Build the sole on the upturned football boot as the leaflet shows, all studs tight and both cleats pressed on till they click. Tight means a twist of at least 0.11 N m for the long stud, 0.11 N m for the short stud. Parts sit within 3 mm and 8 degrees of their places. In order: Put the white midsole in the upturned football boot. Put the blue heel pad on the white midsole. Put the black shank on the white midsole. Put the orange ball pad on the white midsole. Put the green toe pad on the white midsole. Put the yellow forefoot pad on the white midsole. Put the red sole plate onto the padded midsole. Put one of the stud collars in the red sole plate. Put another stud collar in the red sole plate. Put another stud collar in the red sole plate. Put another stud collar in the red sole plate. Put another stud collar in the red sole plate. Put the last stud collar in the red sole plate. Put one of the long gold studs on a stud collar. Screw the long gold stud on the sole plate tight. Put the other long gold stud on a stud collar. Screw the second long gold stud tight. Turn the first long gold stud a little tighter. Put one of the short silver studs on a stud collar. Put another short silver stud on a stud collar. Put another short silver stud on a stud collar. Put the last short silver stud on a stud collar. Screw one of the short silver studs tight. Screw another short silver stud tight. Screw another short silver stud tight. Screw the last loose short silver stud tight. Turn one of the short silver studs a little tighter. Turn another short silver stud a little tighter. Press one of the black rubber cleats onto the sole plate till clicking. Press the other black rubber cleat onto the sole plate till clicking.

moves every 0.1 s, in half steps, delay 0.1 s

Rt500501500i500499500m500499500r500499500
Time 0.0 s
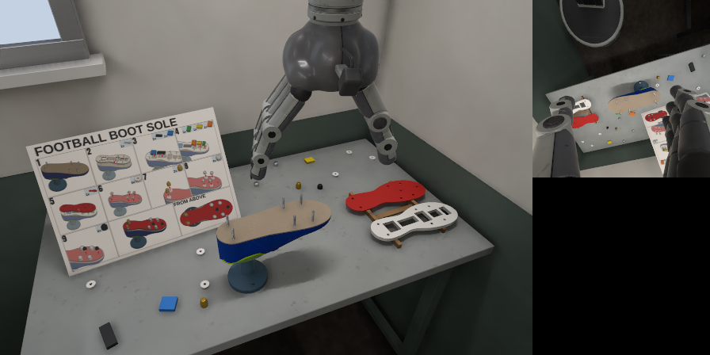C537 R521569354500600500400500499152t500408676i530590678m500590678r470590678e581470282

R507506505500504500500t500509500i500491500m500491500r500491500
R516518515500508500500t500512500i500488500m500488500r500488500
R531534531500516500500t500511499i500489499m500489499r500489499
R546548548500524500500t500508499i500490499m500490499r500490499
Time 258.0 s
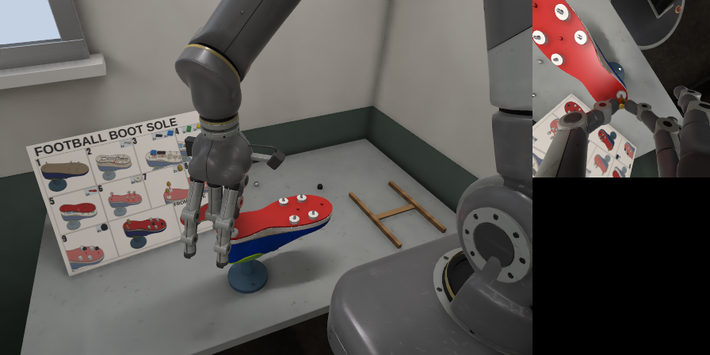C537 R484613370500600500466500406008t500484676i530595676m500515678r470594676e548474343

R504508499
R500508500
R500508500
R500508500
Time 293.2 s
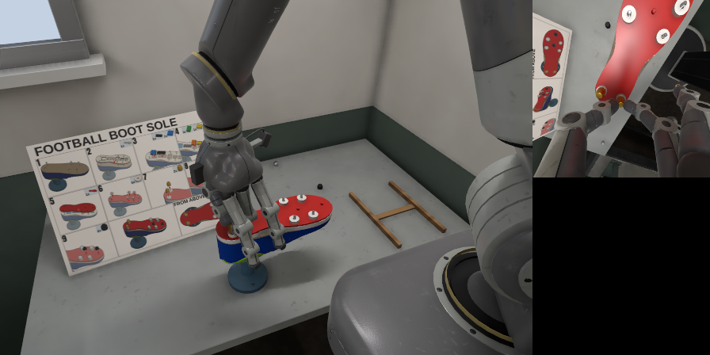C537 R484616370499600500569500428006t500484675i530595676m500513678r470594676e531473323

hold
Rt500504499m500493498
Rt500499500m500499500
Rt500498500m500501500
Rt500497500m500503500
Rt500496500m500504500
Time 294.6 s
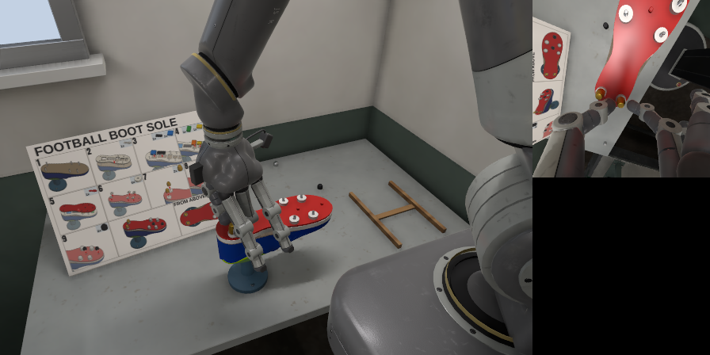C537 R484616370499600500567500425019t500478676i530617663m500520678r470615664e531474323

R500490500r500505495
R501476501r500502498e511494485
R503464500e517490480
R501460499e522490486
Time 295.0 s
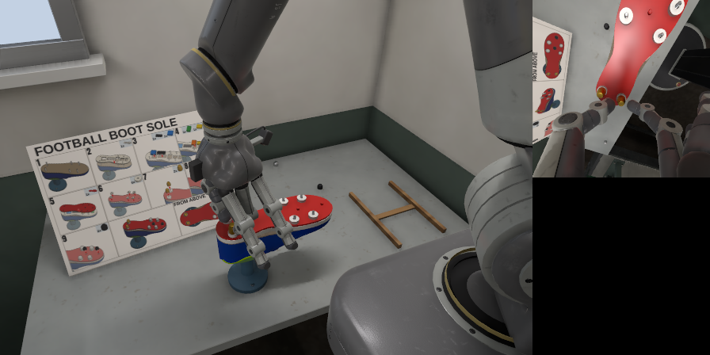C537 R484614370499600500567501425020t500477676i530624657m500520678r470623658e532473321

R500468500e519492491
Re507498499
hold
hold
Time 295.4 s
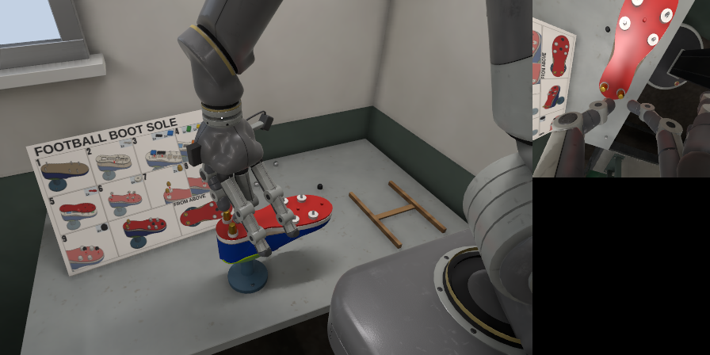C537 R484607370499600500567501425020t500477676i530624657m500520678r470624657e536471319

hold
Rt500496501m500504501
Rt500481506m500520506
Rt500460507m500542506
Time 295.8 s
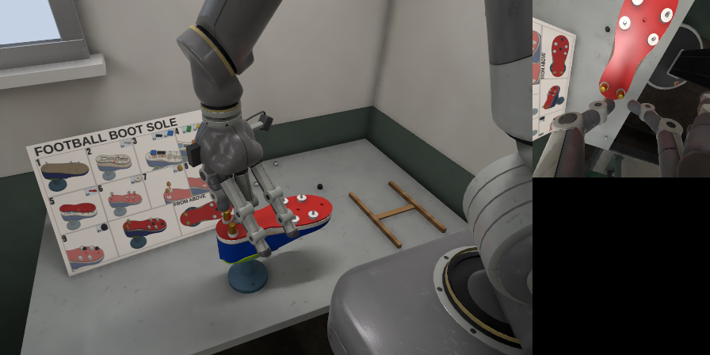C537 R484608370499600500567500425023t500476677i530624657m500522679r470624657e536471319

Rt500442501m500560500
Rt500449496m500549495
Rt500466494m500531493
Rt500482495
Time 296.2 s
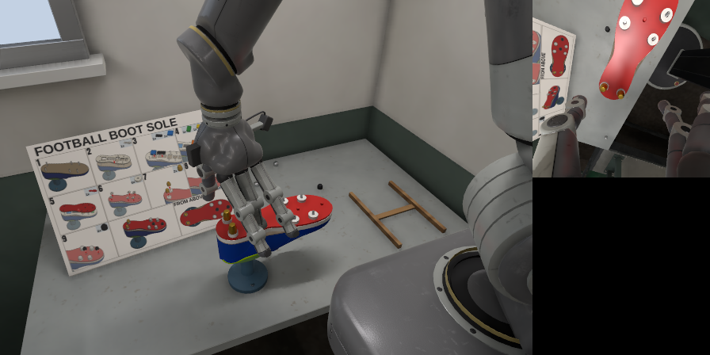C537 R484608370499600500567500425128t500427682i530624657m500577682r470624657e536471319

Rt500489496
hold
R500504500t500505499m500492500
R501514501499496499500t500511499m500488500
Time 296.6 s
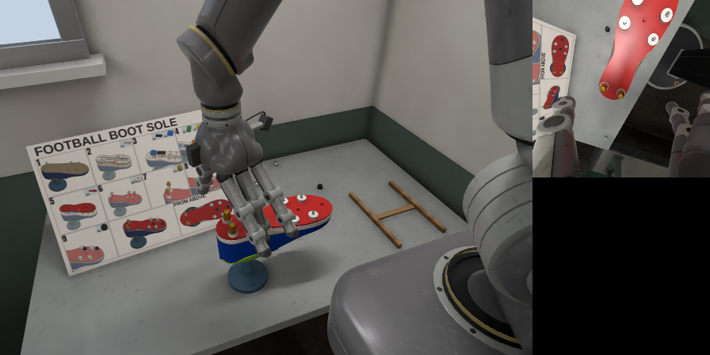C537 R484608370499600500567500425152t500408676i530624657m500589678r470624657e536471319

R501518501499482499500m500489499
R499514501499466499500t500509499m500490499
R499506501499454499500t500507500m500489500
R499502501499446499500t500507500m500488500
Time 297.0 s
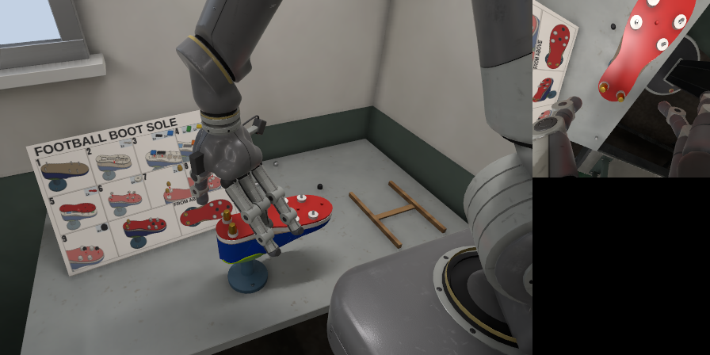C537 R484611370501600499579499439130t500421676i530624657m500574678r470624657e533472321

R500504500500444497500t500507499m500487500
R500504500500444497500t500507499m500488500
R500504500500444497500t500508499m500488500
R501504501500444497500t500508500m500488500
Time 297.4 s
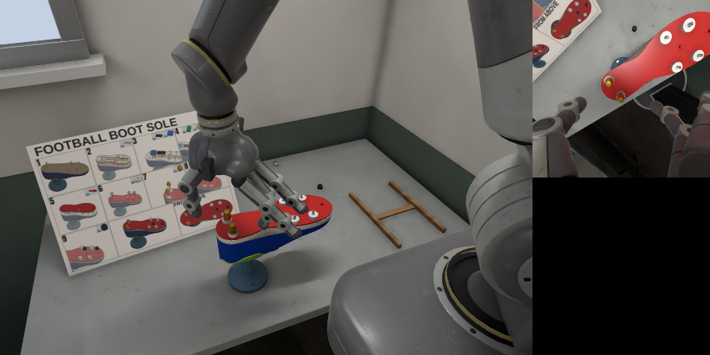C537 R484611370503600500597497478107t500429676i530624657m500559678r470624657e533473322

R500504500500444497500t500509500m500488498
R500502500500444497500t500510500m500488492
R500502500500444497500t500510500m500488487
R500504500500444497500t500510500m500487485
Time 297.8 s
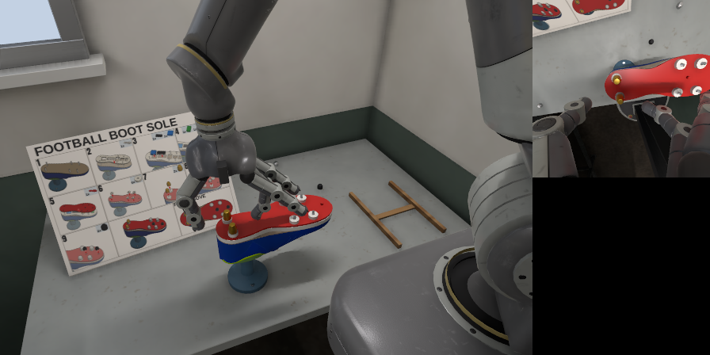C537 R484612370505600502597495522081t500439676i530624657m500543673r470624657e533473324

R500504500500444497500t500510500m500489489
R499504499500444497500t500510499m500489495
R499502499503444497500t500512491m500491499
R500504500503444497500t500512487m500489500
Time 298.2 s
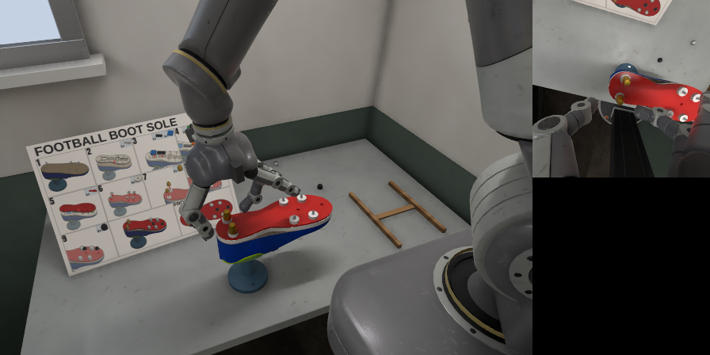C537 R484613370506600505579492561056t500450675i530624657m500529660r470624657e533473325

R501504499501444499500t500512484m500495500
R503504500501444499500t500511489m500494500
R501502501503444500500t500509494
R500502500503446500500t500507498
